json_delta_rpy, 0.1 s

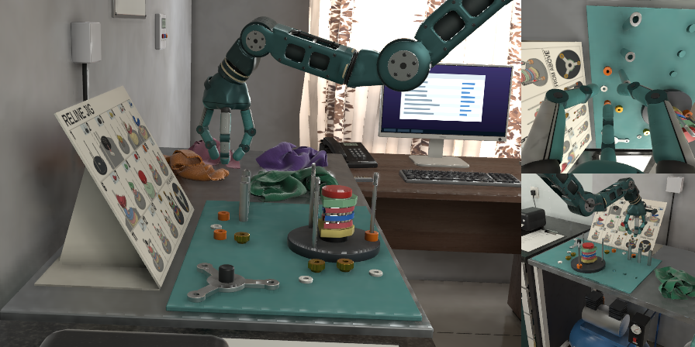R 629 -124 144, 0 0 -100, -88 47 0, 33, tips 0 -25 152, 21 12 152, -22 13 152. Base. Camera 535 1129 400, 2 -97 -23, -100 -3 3

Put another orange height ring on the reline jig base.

{"arm": {"position": {"x": 0.2, "y": 0.1, "z": -9.5}, "grip": 0.24}}
